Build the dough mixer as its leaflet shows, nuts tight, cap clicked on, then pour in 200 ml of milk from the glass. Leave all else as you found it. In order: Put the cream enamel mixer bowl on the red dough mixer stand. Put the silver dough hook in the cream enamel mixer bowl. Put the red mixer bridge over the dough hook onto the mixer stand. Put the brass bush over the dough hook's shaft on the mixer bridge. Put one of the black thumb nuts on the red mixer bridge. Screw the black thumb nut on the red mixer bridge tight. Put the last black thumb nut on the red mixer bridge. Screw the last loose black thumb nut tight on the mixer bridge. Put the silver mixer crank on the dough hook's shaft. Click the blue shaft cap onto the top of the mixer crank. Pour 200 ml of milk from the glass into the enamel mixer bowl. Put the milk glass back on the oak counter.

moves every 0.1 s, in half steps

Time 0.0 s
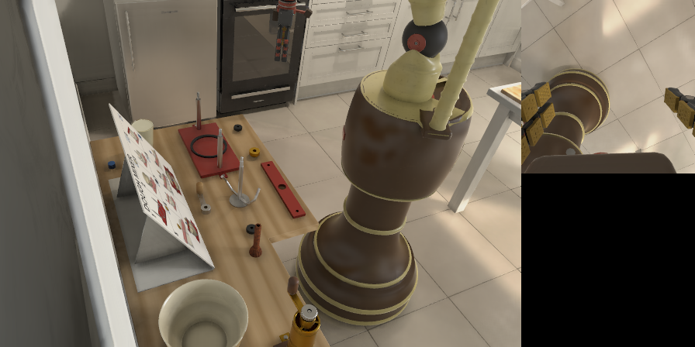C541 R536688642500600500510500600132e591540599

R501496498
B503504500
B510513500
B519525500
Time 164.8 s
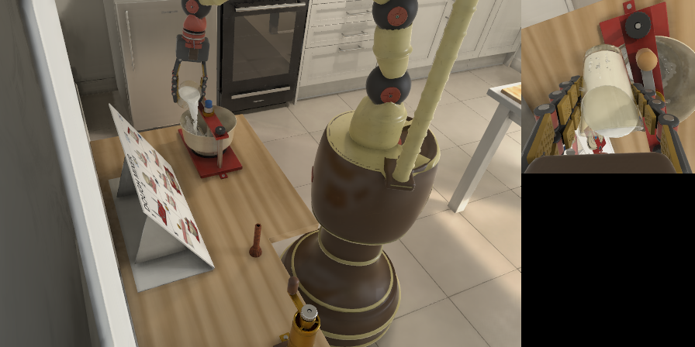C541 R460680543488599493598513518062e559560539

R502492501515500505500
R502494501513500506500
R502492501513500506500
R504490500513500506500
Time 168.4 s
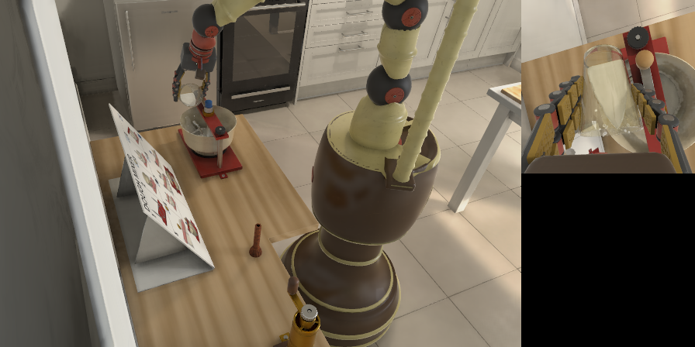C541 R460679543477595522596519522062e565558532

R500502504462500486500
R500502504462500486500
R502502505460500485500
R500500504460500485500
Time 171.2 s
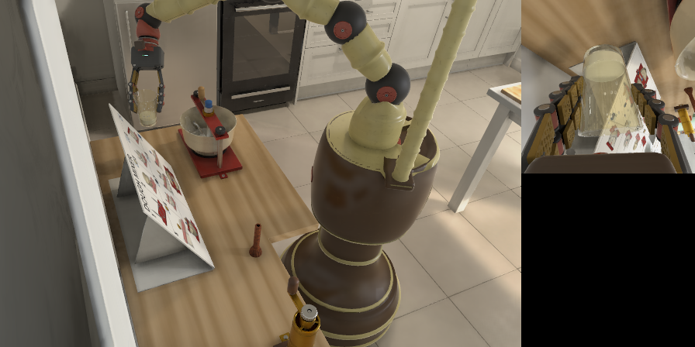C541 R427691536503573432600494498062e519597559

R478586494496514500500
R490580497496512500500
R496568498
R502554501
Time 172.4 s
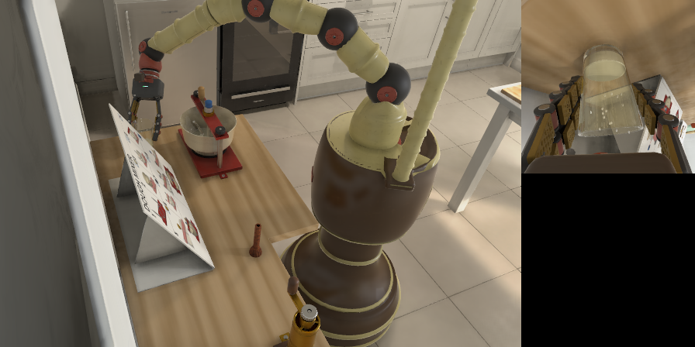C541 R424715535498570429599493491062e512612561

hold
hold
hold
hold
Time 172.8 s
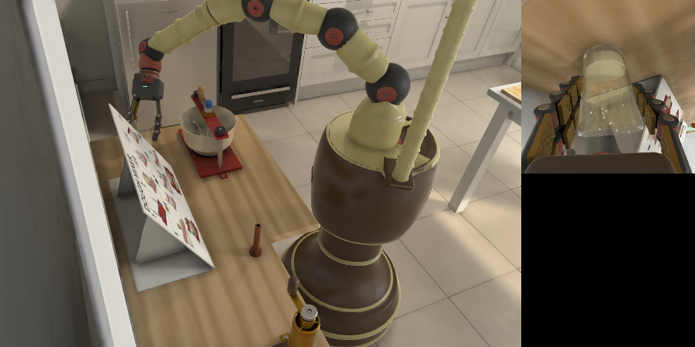C541 R424715535498570429599493491062e512611561

hold
hold
hold
hold
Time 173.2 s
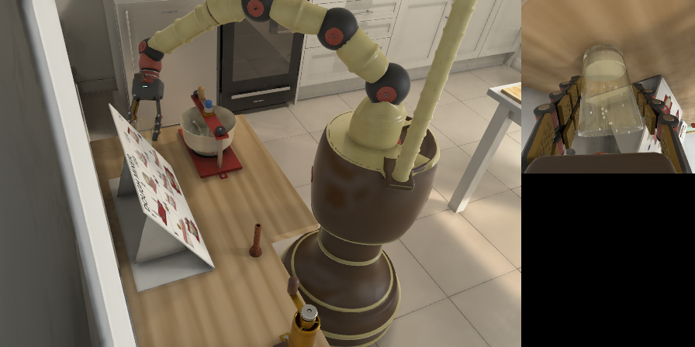C541 R424715535498570429599493491062e513611561

hold
hold
R503496499500500500527
hold
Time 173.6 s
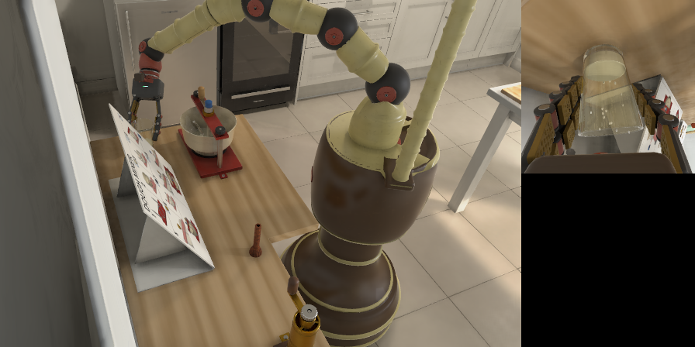C541 R424715535498570429599493491062e513611561

hold
hold
hold
hold
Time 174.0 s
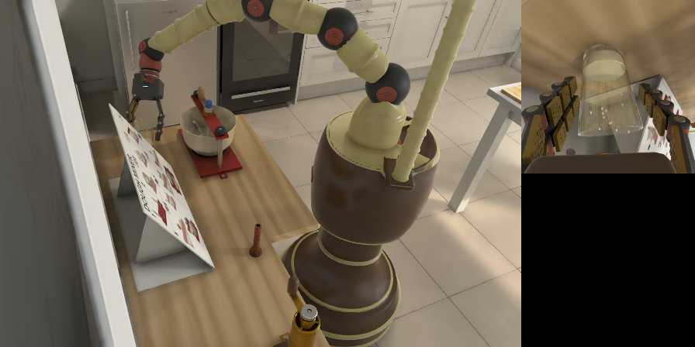C541 R424715535498570429599493491082e513611561

hold
hold
R504496502
R503486512
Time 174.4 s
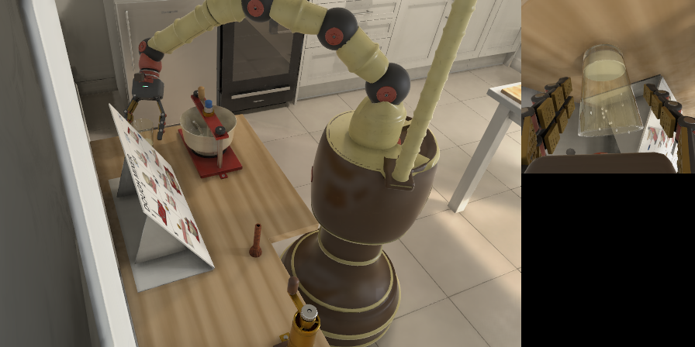C541 R424715535498570429599493491090e513611561

R505474527503502499500
R505454545
R505440554500500500500
R504426560
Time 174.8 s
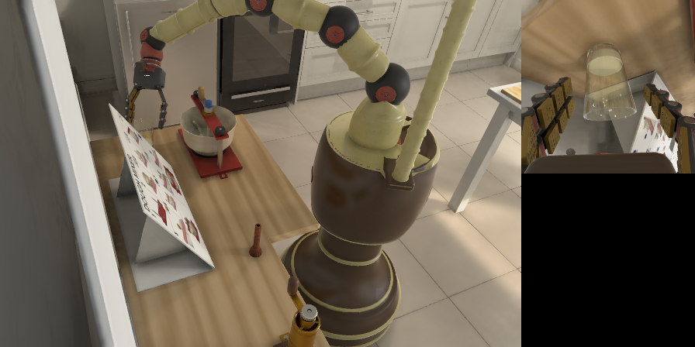C541 R424707543497571430599493490090e515608565

R505422563
R506424556
R507434546
R505448531
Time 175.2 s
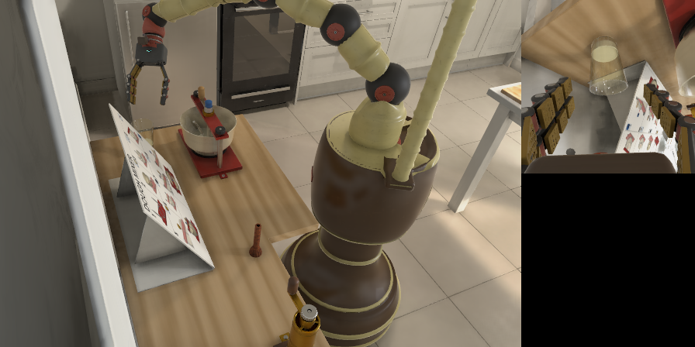C541 R425692555497571429599493490090e518603569

R503462521
R502480510
hold
hold
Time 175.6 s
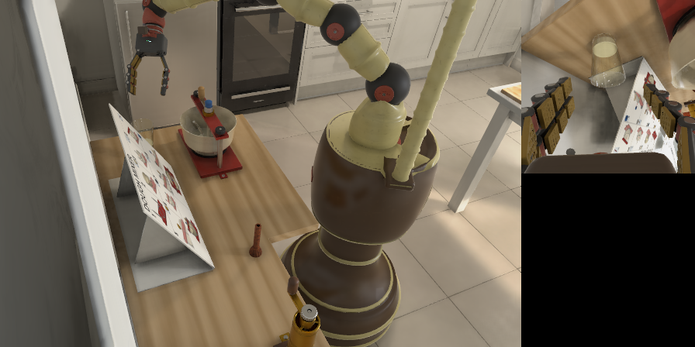C541 R425687558498571429599493490090e519603571

hold
hold
hold
R503496499
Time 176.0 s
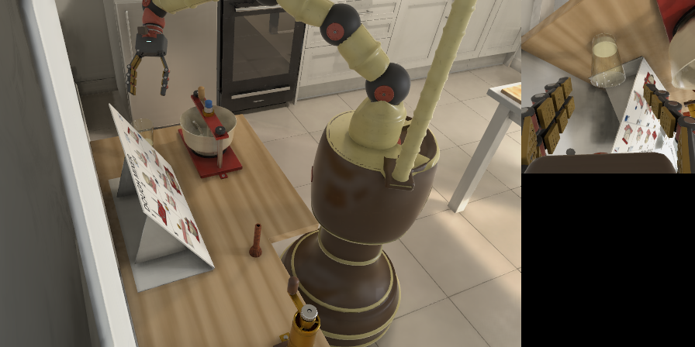C541 R425687558498571429599493490090e519603571

hold
hold
hold
hold
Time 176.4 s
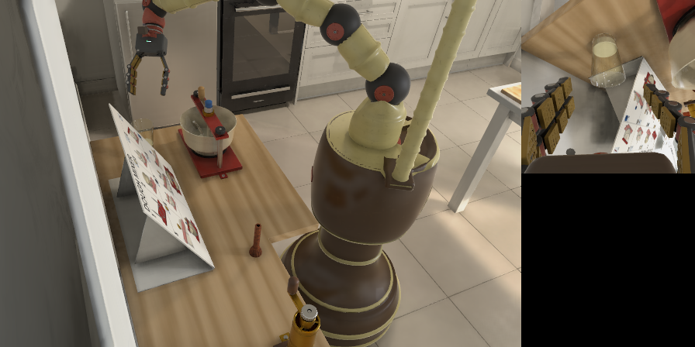C541 R425687558498571429599493490090e519603571

hold
hold
hold
hold
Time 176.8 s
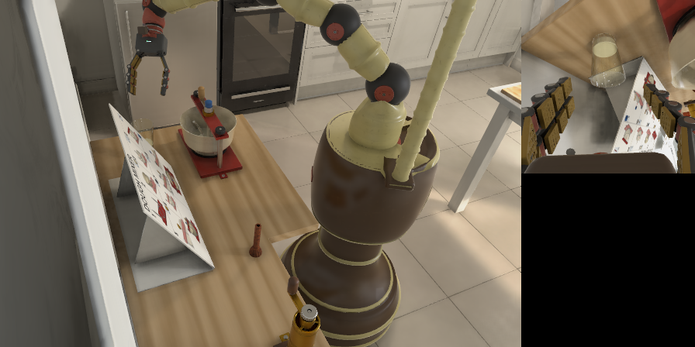C541 R425687558498571429599493490090e519603571

hold
hold
hold
hold
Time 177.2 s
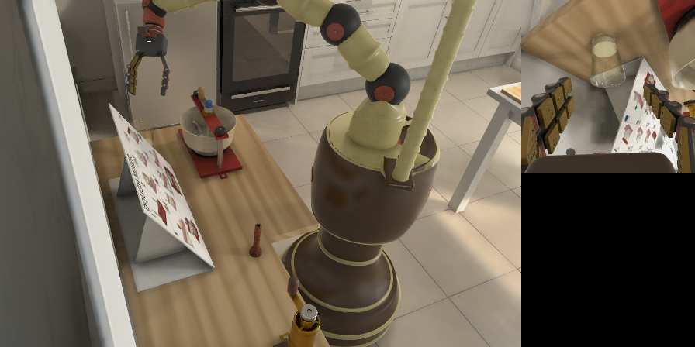C541 R425687558498571429599493490090e519603571

done
